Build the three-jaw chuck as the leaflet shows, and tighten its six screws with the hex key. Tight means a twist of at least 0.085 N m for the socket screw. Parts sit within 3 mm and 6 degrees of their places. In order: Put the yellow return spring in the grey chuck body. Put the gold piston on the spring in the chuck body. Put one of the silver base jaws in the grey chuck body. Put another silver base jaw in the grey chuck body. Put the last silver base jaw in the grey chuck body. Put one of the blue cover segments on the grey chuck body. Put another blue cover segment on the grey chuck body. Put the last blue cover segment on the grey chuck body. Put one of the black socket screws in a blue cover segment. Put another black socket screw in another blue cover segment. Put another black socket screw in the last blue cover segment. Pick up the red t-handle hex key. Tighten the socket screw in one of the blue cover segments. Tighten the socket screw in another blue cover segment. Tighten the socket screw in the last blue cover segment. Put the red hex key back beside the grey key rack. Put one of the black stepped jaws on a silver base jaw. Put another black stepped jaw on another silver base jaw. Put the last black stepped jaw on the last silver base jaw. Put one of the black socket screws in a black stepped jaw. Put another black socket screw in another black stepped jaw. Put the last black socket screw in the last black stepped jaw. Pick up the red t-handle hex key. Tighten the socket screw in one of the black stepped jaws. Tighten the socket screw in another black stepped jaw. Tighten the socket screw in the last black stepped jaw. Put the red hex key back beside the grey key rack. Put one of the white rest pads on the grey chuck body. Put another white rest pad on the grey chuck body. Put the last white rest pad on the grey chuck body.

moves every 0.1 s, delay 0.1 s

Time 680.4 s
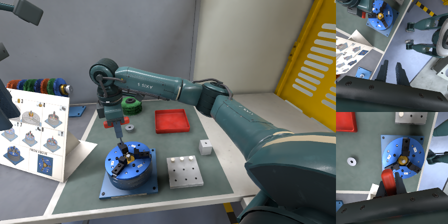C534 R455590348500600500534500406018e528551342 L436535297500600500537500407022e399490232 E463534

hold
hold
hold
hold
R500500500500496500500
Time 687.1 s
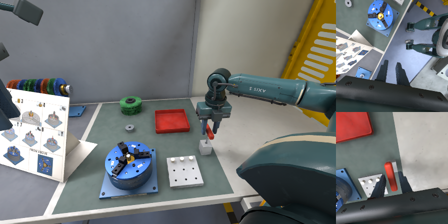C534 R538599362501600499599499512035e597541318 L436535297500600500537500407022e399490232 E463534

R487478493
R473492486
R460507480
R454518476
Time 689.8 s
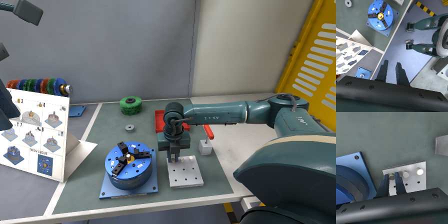C534 R503622346501600500599499512016e575556333 L436535297500600500537500407022e399490232 E463534

hold
hold
R500491500
R500481500
R497472500500499500500
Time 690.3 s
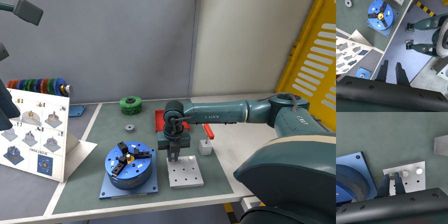C534 R502620346501600500599499512015e575555333 L436535297500600500537500407022e399490231 E463534

R491467501500498500500
R477465505499496500500
R463466508499494499500
R454471510500493499500
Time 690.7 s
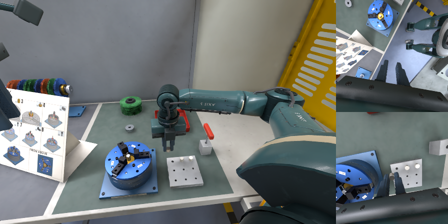C534 R496606348501600499599499516015e572553336 L436535297500600500537500407022e399490232 E463534

R449477510501492500500
R451488510500493500500
R458499509500494500500
R472509506
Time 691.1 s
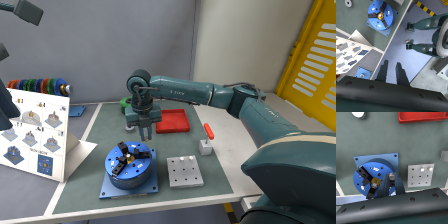C534 R476598352502600499597498526015e551553342 L436535297500600500537500407022e399490232 E463534

R485513503501498501500
R496511501
hold
hold
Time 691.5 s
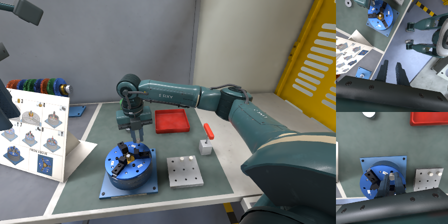C534 R470602353501600500596499529015e543554343 L436535297500600500537500407022e399490231 E463534

hold
R500500500
R499502501
R499504501
R499506501
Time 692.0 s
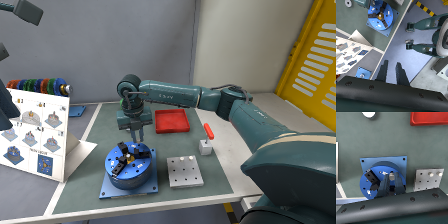C534 R470603353501600500596499529015e543555343 L436535297500600500537500407022e399490232 E463534

R500506501
R500506500499501500500
R500505500
R500505500
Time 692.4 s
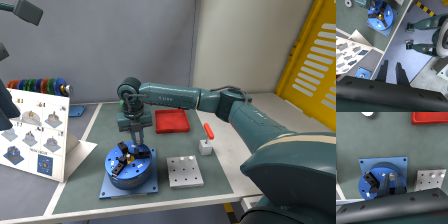C534 R470605353501600499596499528015e543556342 L436535297500600500537500407022e399490232 E463534

R500506500
R500508500
R500507500
R500509500
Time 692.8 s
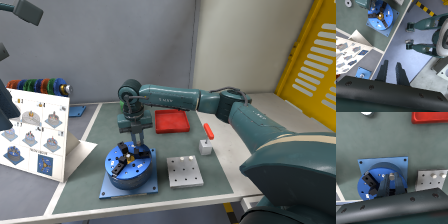C534 R470607354501600499596499528015e543556342 L436535297500600500537500407022e399490232 E463534

R500510500500500500500
R500511500
hold
hold
R500506500
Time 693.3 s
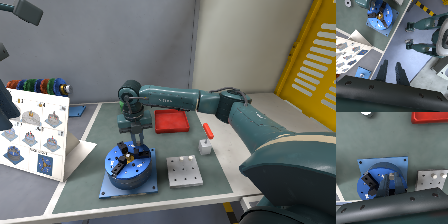C534 R469607354501600500596499528015e543557343 L436535297500600500537500407022e399490232 E463534

R500503500
R500500500e501495501
R500498500e501495501
R500497500
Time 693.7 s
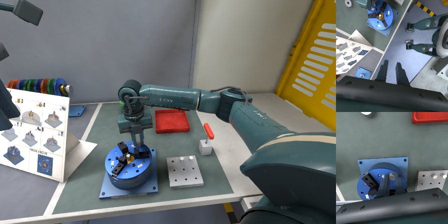C534 R470607353501600499596499528015e543556342 L436535297500600500537500407022e399490231 E463534

hold
hold
R500500500
hold
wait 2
